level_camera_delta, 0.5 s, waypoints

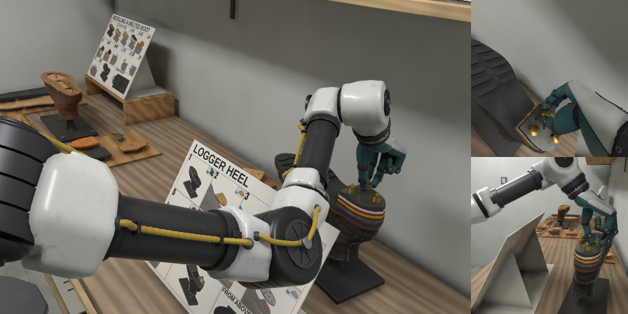R 288 420 762, 0 100 -1, 70 0 72, 10, tips 15 34 124, 24 59 126, 7 60 124, -10 40 59, -21 40 54. Base. Camera 658, 2 44 90, 100 -4 0

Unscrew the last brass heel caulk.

R502499500500407501490t501513496i498493497m500497499r500501497l500502497 B500500500
